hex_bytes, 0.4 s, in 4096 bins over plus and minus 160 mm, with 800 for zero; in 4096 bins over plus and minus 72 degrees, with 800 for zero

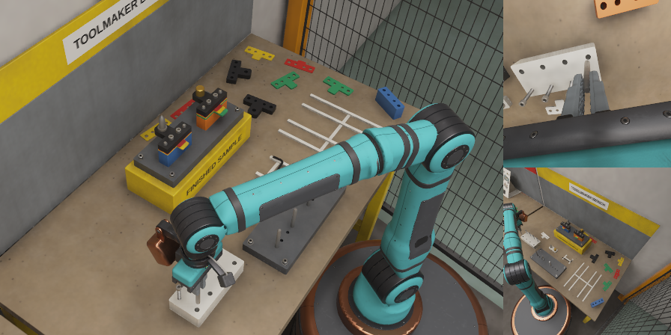R -39 1148 654, 0 100 0, -54 0 -84, 9. Camera 1292, 5 76 65, 100 -7 0

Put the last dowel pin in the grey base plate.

85A53463A800800800FFF
